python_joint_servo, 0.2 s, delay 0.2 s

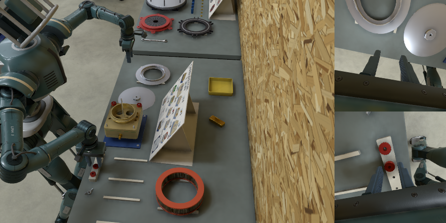R joints 75 70 -96 129 -107 78 -28, 327 -267 867, 0 0 -100, -100 1 0, 33. L joints 71 79 -67 118 89 -96 38, 373 361 982, 0 0 -100, 0 -100 0, 43. Torso joints 404. Base. Camera 743 -1135 2019, -8 72 -68, 99 10 -1
right.servo_j([1.310, 1.221, -1.679, 2.253, -1.867, 1.356, -0.488])
right.gripper.move(0.033)
left.servo_j([1.235, 1.376, -1.161, 2.058, 1.553, -1.674, 0.665])
left.gripper.move(0.043)
torso.move(0.404)
base.move(0.000, 0.000, 0.000)

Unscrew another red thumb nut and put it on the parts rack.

right.servo_j([1.348, 1.182, -1.623, 2.291, -1.808, 1.431, -0.240])
